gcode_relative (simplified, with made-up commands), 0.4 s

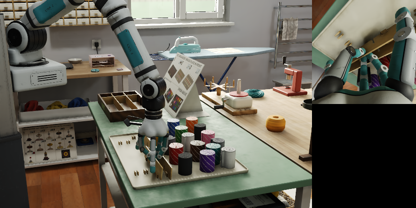R 313 -462 846, -1 1 -100, 94 -33 -1, 0, tips 0 -7 145, 97 -32 141, 6 7 147, -5 7 147, -98 -32 141. Base. Camera -382 -1441 1396, 56 78 -28, 81 -59 -1

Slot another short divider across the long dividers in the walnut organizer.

G91 G1 X-0.3 Y0.5 Z4.9 A0.0 B0.0 C0.0 S18.2
M100 (index) -5.4 1.7 2.5
M100 (little) 4.1 1.9 2.6
